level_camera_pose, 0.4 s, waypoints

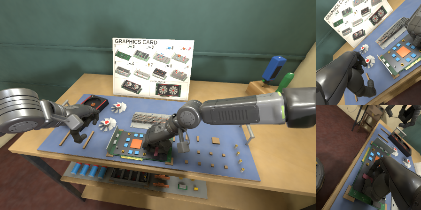R -15 499 282, -1 100 -6, -99 0 15, 3, tips 17 34 106, 18 58 108, 7 45 62, -10 42 56, -22 42 51. L -235 393 301, 0 100 0, -27 0 -96, 26, tips 16 -18 107, 16 -75 107, 6 -44 74, -10 -40 66, -21 -39 59. Base. Camera 515, -1 68 74, 100 2 0
R496625320499600494401500515003t500500500i500500500m500500500r500500500l500500500 L441598325500600500473500404026t500500500i500500500m500500500r500500500l500500500 B500500500

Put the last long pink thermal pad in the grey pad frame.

R497625321499600494401500515004t500499500m500499501r500500501l501499501 L441598325501600500473500404026i500500501
